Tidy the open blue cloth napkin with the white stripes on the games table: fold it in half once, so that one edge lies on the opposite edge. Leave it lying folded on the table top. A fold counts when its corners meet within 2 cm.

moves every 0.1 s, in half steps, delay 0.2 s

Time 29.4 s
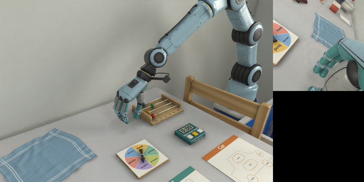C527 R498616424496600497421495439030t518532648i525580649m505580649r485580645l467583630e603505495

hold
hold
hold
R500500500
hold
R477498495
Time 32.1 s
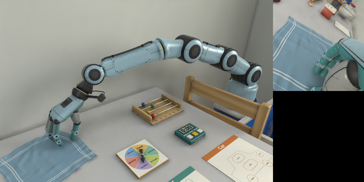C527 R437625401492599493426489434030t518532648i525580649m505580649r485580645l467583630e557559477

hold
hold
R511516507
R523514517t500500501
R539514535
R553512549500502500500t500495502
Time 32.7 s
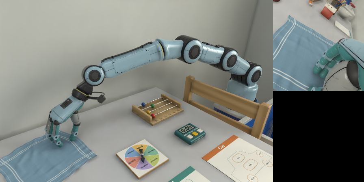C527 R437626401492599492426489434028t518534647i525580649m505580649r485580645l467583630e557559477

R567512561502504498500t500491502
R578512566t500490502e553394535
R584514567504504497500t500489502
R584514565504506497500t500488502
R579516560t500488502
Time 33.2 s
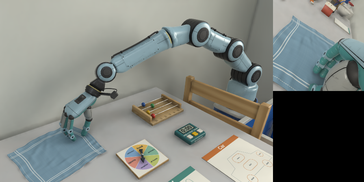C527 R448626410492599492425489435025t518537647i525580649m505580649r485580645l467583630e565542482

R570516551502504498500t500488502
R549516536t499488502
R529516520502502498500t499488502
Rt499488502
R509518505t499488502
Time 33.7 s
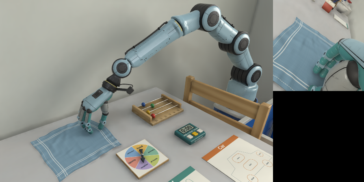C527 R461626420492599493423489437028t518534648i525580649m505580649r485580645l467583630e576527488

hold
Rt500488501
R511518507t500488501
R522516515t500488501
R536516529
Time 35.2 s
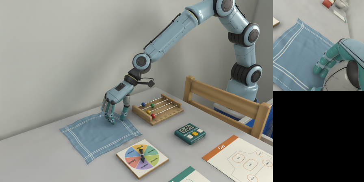C527 R482625436492599494420490440031t517531648i525580649m505580649r485580645l467583630e591513498

R506472503t500494501
R509458493t501498500
R521452477502498500500t501506499
R537460461502498498500t500507499
R553468444503498495500t500506499
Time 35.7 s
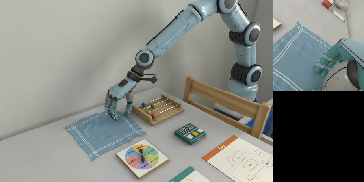C527 R485621437493600494420491440038t518524649i525580649m505580649r485580645l467583630e595510499

R564478435503498495500
R571486430503498495500
R573494431503498495500t500501500
R572498436503498495500
R560502449
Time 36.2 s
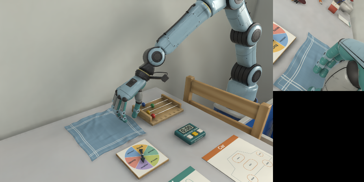C527 R496616425495600496421494439031t518531648i525580649m505580649r485580645l467583630e601505495

R538502468
hold
R505502495500500498500
hold
hold
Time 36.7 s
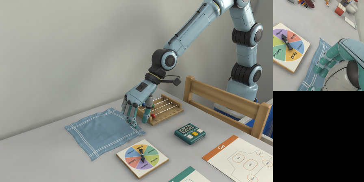C527 R505616417497600498421496438030t518532648i525580649m505580649r485580645l467583630e605503492

R499518504502504500500
R495536507502506498500
R495550507502506498500
R497546505
R498538502
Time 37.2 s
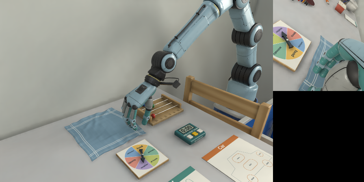C527 R505620418498600499420498440030t518532648i525580649m505580649r485580645l467583630e604504491

R500530502
R502524502
R502518500
R502514500
Rt500502500i500497500m500498500r500499500l500498500
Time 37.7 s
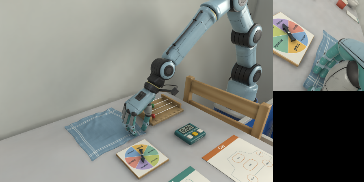C527 R505626418498600499419498441030t518532648i525580649m505580649r485580645l467583630e602507489

R500514500t500503500m500499500r500495500l500495500
R498512498t501510498i500495499m500498500r500494500l500493500
R495512497t502520495i500491497m500495498r500494500
R493512495t503529491i500487496m500493498l501497500
R493510495t502524491i500489496m500493497l500498500
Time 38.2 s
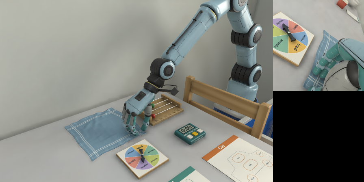C527 R504626418499600499419498441025t518534648i525575649m505578649r485575645l467578630e601507489

R495506497t501514495i500492498m500495499r500498500l500497500
R495504497r500498500
R495504497t501512495i499492498m500498500r500498500l500498500
R495504495t501513494i499490497m500497500r500497500l500497500
R495504495t501514494r500497500
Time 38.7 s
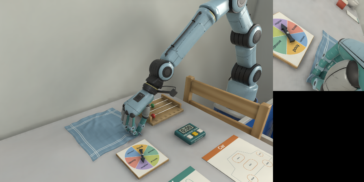C527 R503627417498600498419497441000t520553643i525568647m505569646r485571645l467573630e600508488

R495502495i500489497m500497500r500497500l500497500
R495502497t502515494i500488497r500498500
Rm500498500r500498500l501498500
Rt502516494i499487496m500498500r500498500l501498500
Rt501517493m500497500r500497500l500498500
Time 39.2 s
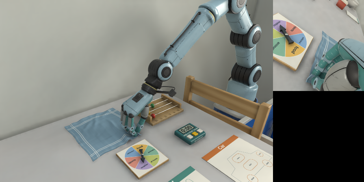C527 R502626416498600498419498441000t519553644i525568648m505566646r485567645l467570630e600508488

Rt502518492i499486495l500498500
Rt502518492m500497499r500498500l500498500
Rt502519492i499485495
Rr500499500
Rr500499500l500499500
Rt502520491i499484494m501497499r500498500l500498500
hold
R500502500
R497492496m500497499
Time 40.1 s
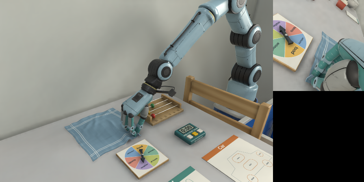C527 R502626416498600498419497441000t519553645i525567649m505563647r485562645l467565630e599508488

R493482495500498500500
R491470491
R484460486502498498500i499483494
R477452481
R468446474503498495500t502521491
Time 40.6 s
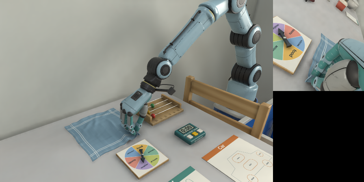C527 R501623415498600498420498440000t519553645i525568649m505563647r485562645l467564630e600508488

R463444469505500495500m500497499r500499500l500499500
R457446464505500493500
R450452458505500493500t502521490i498482493m500496498
R446460457505500493500t502522490r500499500l500499500
R443468453505500493500
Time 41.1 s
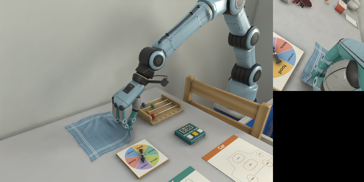C527 R494613409502600501420502440000t519553646i525568650m505563647r485561645l467563630e597509486

R452476462505500495500
R468486476m500495498
hold
R495498497
hold
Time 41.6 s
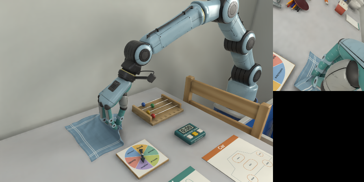C527 R484607402506600505420508440000t519554646i524568650m504563647r485560645l467562630e589517480

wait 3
R497500496500500498500
R477506479503500494500
R454512458507498491500
R438526444511498488500
R435536440510498486500
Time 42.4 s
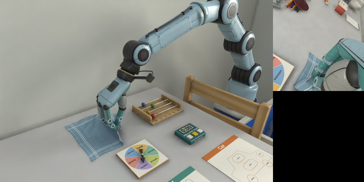C527 R482608401507600505420509440000t519553646i524568650m504562647r485560645l467562630e585522477

R442546445509500489500
R449552453507500489500
R456552462507498491500
R463552469505498493500
R472546476503498495500
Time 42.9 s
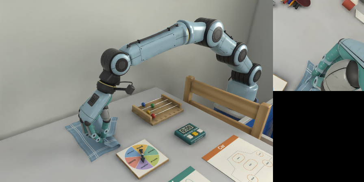C527 R471614391515598512422519440000t519554646i524568650m504562647r485560645l467562630e573542467

R479538481504500497500
R488524488502500498500
hold
R498502498
hold
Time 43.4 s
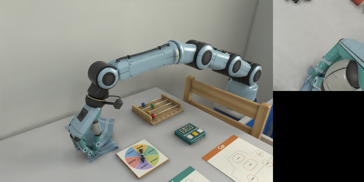C527 R466623386519597515423524440000t519554646i524568650m504562647r485560645l467562630e565562461

hold
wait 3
Rt502518492i500484494m501497499r500501500l500501500
Rt501504498i501492497m501503501r500506500l500506500
Rt499490502i501501499m501508502r500511500l500510500
Rt499486502i500504499m500509501r500511500
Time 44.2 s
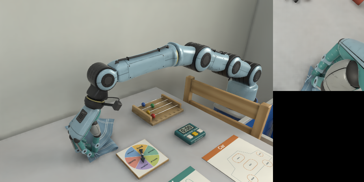C527 R465624386519597515424524440000t519553646i524568650m504562647r485560645l467563630e564563461

Rt499485502i499505499m500507501l500507500
Rt500492501i500504500
Rt500498500
Rr500501500l500502500
R500496498t500497500i500504500m500504500r500504500l500505500
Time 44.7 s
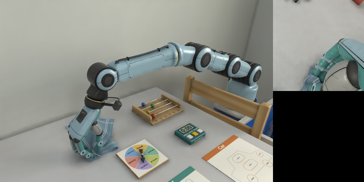C527 R465624386519597515424524440016t518538648i525572649m505572649r485572645l467574630e564563461

R498488498t500499500i500502500m500501500r500501500l500502500
R500474498497500505500t500496500i500504500m500504500r500504500l500503500
R500456500493500509500t500499500i500501500m500501500r500501500l500500499
R506446513491506511500t500496500i500504500m500504500r500504500l500504500
R509450537490514514500m500503500r500503500
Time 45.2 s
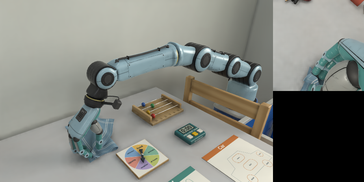C527 R465622385518597514423523440022t518536648i525575649m505575649r485576645l467578630e564563461

R515458565490522514500t500497500m500503500
R521468590490530516500
R527478607492536515500t500499500i500501500m500501500r500501500l501501500
R528484617492540515500
R528490617494540515500
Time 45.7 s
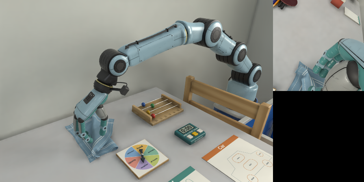C527 R467613395510599506414512450029t518532648i525579649m505579649r485579645l467582630e573540469

R528494611496538513500
R527500605497536508500
R526504599499534506500
R524508598501534506500
R526510597501532506500
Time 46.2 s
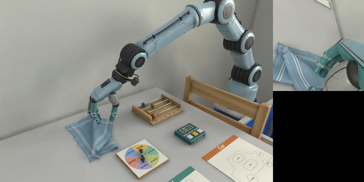C527 R473612418502600499403502474029t518532648i525580649m505580649r485580645l468582630e586519483

R526510597503532506500
R526510599503532506500e531464532
R522508588503530506500
R514506559
R506502527
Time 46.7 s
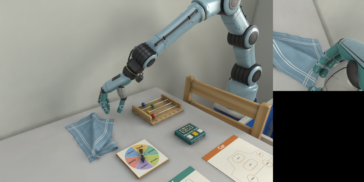C527 R478614438498600499400498497029t518532648i525580649m505580649r485580645l468582630e594510491

R501502508502504500500
hold
hold
R490508489
R481518480500498500500t500499500
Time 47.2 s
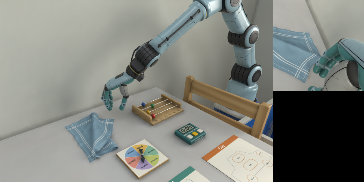C527 R479614443496600500400496504029t518532648i525580649m505580649r485580645l468582630e596508493

R474528471
R470530470500498498500
R469530468500498498500
R470532470
R479532477
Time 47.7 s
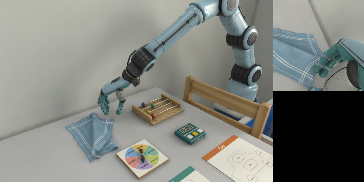C527 R475619439497600500400497503030t518531648i525580649m505580649r485580645l468582630e592512490

R486530486
R495528493
R497522496
R500518498
R500516500
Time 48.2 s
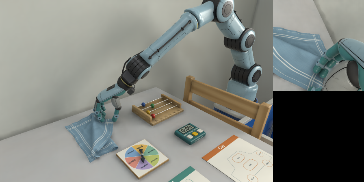C527 R472625435498600500400498502030t518531648i525580649m505580649r485580645l468582630e587517486

R500512500
Rt501501500m500498500r500498500l500498500
R498512502t501501500i500501500m500499500r500497500l500497500
R494512503t501507499i500498500m500498499r500495500l500495500
R492512501t502516496i499493498m500496498
R492512501t502519495i499491498
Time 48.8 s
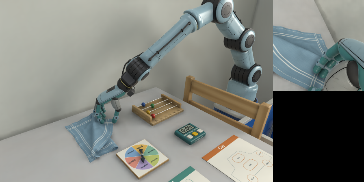C527 R471626435498600500400498502030t517531648i525580649m505578649r485579645l468581630e586518486

R492510501t503522493i499489497m500495498r500498500l500499500
R492506503t502517494i500491498m500495499l500498500
R492506501t501512496i500493498m500495499r500498500l500497500
R494504501i500495499m500496500r500497500l500497500
R494502501t501508498i500494499m500496500r500496500l500497500
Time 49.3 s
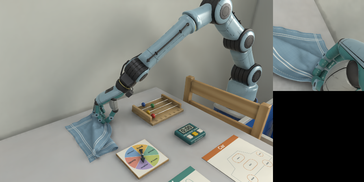C527 R470627435498600500400498502000t520554641i524568646m505572646r485574645l467577630e585519486

R494502501t501508497i500493498m500497500r500496500l500497500
R492502501t501509497i500492498m500497500r500497500l500497500
R492502501t501510496i499491498m500497500r500497500l500496500
Rt498487506i500505503m500503503
Rt498490506i500501502m500500503r500495500l500494500
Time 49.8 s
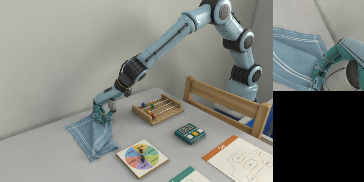C527 R468627435497600500400497502000t520556642i525567647m505566646r485569645l467572630e584520486

Rt499492505i501500502m500499502r500495500l500494500
Rt500500502i500498501m500497501r500495500l500494499
Rt500502501i500496500m500495500r500495500l500494499
Rt500503501i500494500m500495500r500495500
Rt500504500m500495500
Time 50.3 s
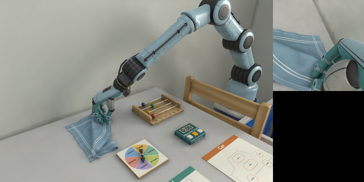C527 R467626435497600500400497502000t518549648i525567649m505565649r485563645l467564630e584520486

Rt500505500i500494500m500495500
Rt500506498m500498499
Rt502518493i499489496m500496497
Rt503529487i498483493m501493495
Rt504532486i498482493m501491496
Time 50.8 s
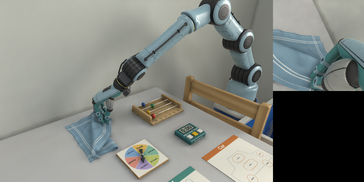C527 R467626435497600500400497502000t518550649i525563650m505559650r485558645l467560629e584520486

Rm501492496
R502502502t503522490i498487494m500495497r500502500l500502501
R502494500t501510496i498492497m500498499
R504486499t500496500i499501499m499504500r500506500l500506500
R504478499t501497500i500498499m500502500r500502500l501503500
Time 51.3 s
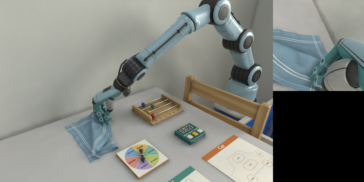C527 R467626435497600500400497502000t517553648i525562650m505559649r485559645l467561630e584520486

R508476499t501495500i500504500m500505500r500505500l500505500
R510480499t501498500i500499499m500502500r500501500l500501500
R510486499t501496500i500503500m500504500r500504500l500504500
Rt500494500i500505500m500506500r500506500l500507500
Rt500491500i500509500m500509500r500509500l499510500
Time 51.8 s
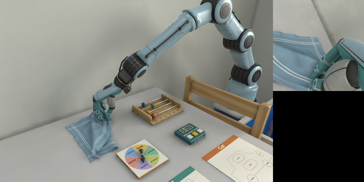C527 R468623435498600500400498502000t518548648i525564650m505563649r485564645l467566630e585518486

Rt500489500i500511500m500511500r500509500l500510500
Rt500488500i500511500m500511500r500510500l501509500
Rt500488500i500511500m500511500r500510500l501510500
Rt500491500i500509500m500509500r500510500l500509500
Ri500505500
